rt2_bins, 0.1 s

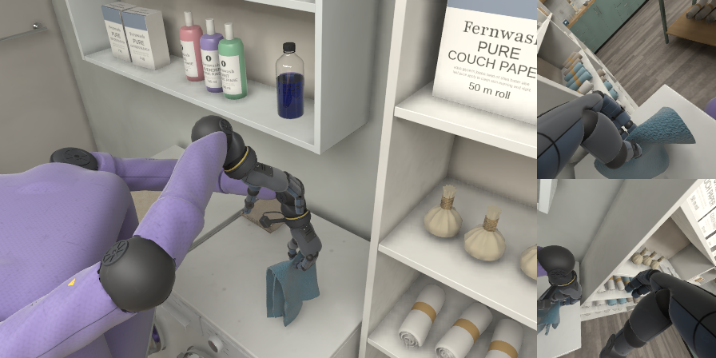R 490 73 510, 0 0 -100, 100 0 0, 83, tips 17 -11 104, 26 92 107, 7 92 107. L 549 190 230, -21 20 -96, -65 70 29, 5, tips 16 -17 105, 26 -38 105, 7 -38 105. Camera 478 -628 1062, 1 82 -57, 100 -4 -5

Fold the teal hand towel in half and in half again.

0 128 128 128 128 128 128 0 128 128 128 128 128 128 128 128 128 124 132 125 134 134 128 255 128 128 128 128 128 128 128 128 128
